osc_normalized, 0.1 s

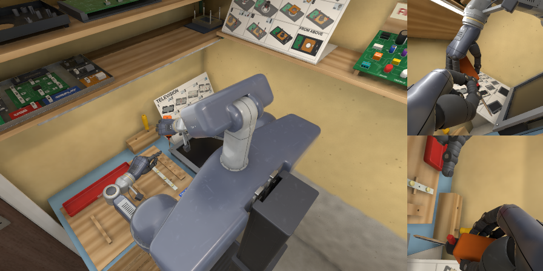R 531 -148 1043, 54 -43 -73, 63 77 1, 36, tips 17 21 124, 21 72 125, 5 72 125, -12 71 122, -28 74 109. L 470 -4 975, 15 -76 -63, -18 60 -78, 0, tips 33 -78 95, 28 -106 124, 5 -40 64, -10 -37 59, -22 -38 55. Base. Camera -147 290 1828, 49 -50 -72, -72 -70 -1

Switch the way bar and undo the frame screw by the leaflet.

[-0.050, -0.021, -0.002, 0.002, -0.004, -0.042, 0.56, 0.000, 0.000, 0.000, 0.000, 0.000, 0.000, 0.000, 0.000, 0.000, 0.000, 0.000, 0.000, 0.000, 0.000, 0.000, 0.012, -0.131, -0.029, -0.042, -0.015, -0.080, 1.00, 0.000, 0.000, 0.000, 0.000, 0.000, 0.000, 0.000, 0.000, 0.000, 0.000, 0.000, 0.000, 0.000, 0.000, 0.000, 0.000, 0.000, 0.000]
